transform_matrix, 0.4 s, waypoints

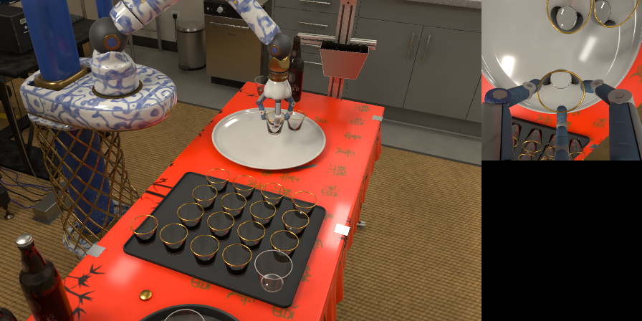R 545 177 127, 1 0 -100, 99 -13 1, 58, tips 0 -43 146, 35 21 146, -23 14 145. Base. Camera 913 -1038 865, -31 75 -58, 92 38 1
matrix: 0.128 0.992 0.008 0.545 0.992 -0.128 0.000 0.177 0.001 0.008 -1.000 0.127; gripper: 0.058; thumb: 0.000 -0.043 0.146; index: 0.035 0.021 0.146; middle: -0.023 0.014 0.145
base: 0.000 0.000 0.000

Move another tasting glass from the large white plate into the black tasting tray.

matrix: 0.530 0.848 0.004 0.495 0.848 -0.530 0.000 0.052 0.003 0.004 -1.000 0.134; gripper: 0.043; thumb: 0.000 -0.034 0.145; index: 0.025 0.014 0.144; middle: -0.016 0.009 0.142
